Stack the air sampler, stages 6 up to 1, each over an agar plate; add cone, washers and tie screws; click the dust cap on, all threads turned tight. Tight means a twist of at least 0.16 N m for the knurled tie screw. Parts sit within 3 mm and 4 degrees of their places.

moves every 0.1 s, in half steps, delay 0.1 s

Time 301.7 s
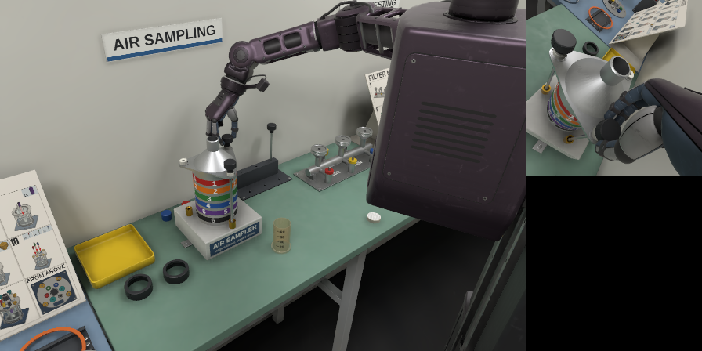C533 R480615473515598510418518445024t513520605i520557605m505557605r492534555l482533550e552547469

Rm500495498r500500497
Rt501518494i499492498m500494498l501500498
R497498497501506502500t501519494r500500498
R497498497500514500500i499491497m500493498r500500498l501500498
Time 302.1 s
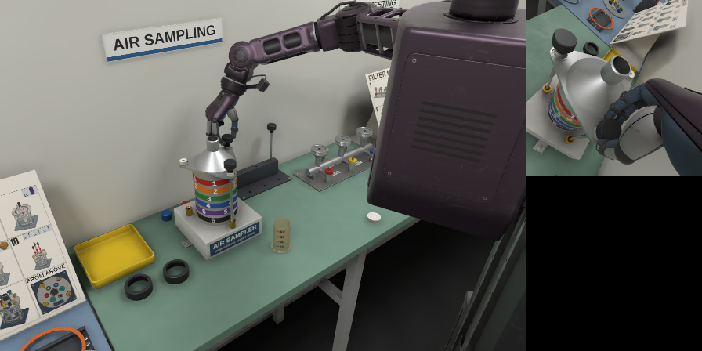C533 R480615473515598510418518445021t513522604i520556605m505556604r492534552l482533547e552547469

R499498498500538500500r500500498l500500498
R497498500502570499500t502518495i499492498r500500498l500500498
R498498501503594500500t502516496i499494499m499495499r500500498l500500498
R498498501501604502500t502515496r500501498
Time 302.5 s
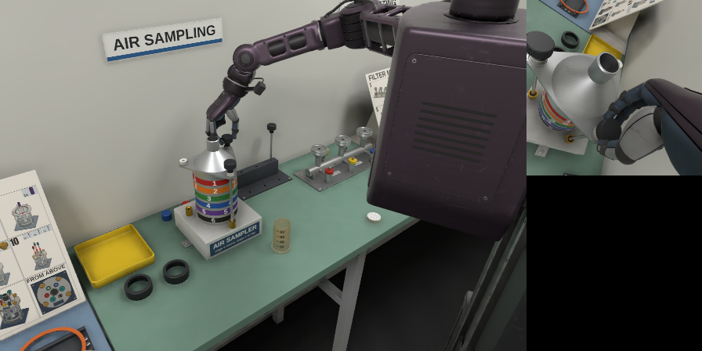C533 R480615473518598505405518474021t512521604i521555605m506556604r492534550l482533545e554546470

R498498501501606502500t502513497i499495499m499496499
R498500501500612500500t502510498i499496499m500497499r500501499l500501499
R500498503500618500500t502508498i499497499m500498499
R501498502501626502500t502506499i499498500m500499500r499501499
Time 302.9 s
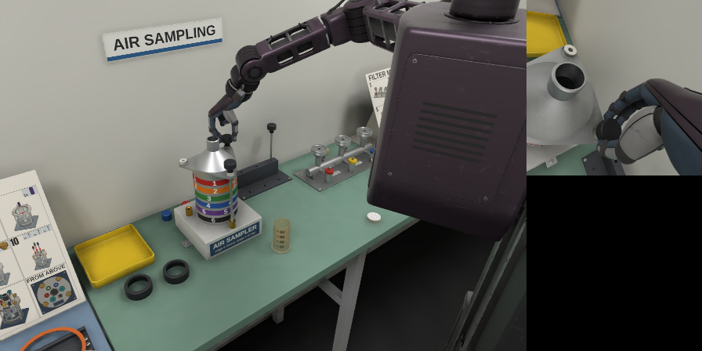C533 R480615473517598492412518544022t512521604i520556605m505556605r492534548l482534544e556542471

R503498503501628502500r499501500
R503500500501634502500t502508498i499497499m500498500l500500501e442496484
R504500499500634500500e418468475
R504500499500634500500t502507498
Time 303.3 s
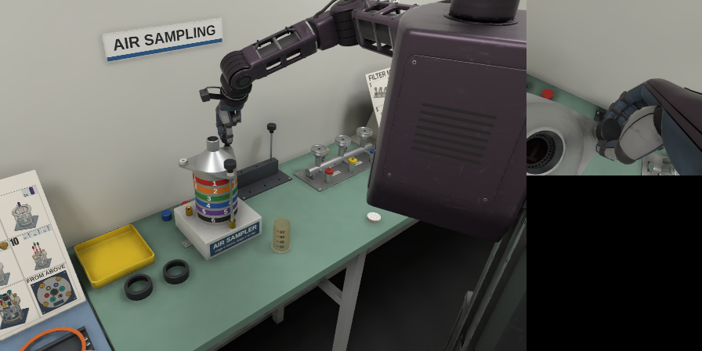C533 R480615474504598483476518595023t512521604i520556605m505557605r491535548l482534544e549544469

R504498499502632499500t502509498i499496499
R506498498502616499500t501505499i500498499m500499499
R503498497502578499500t500501500i500500501m500500499
R502498499502522499500t500498500i500502500m500502500
